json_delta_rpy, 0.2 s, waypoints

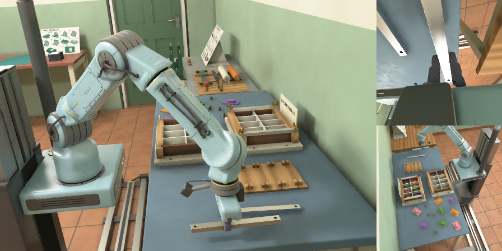R 505 -358 53, 0 0 -100, 3 -100 0, 17. Base. Camera 409 -1046 603, 3 92 -39, 100 -6 -7

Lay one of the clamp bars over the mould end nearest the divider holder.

{"arm": {"position": {"x": -6.1, "y": 30.8, "z": 31.9}, "rotation": {"roll": -0.1, "pitch": -0.1, "yaw": 0.0}, "grip": 0.00}, "base": {"forward": 0.0, "left": 0.1, "turn_left": 0.0}}
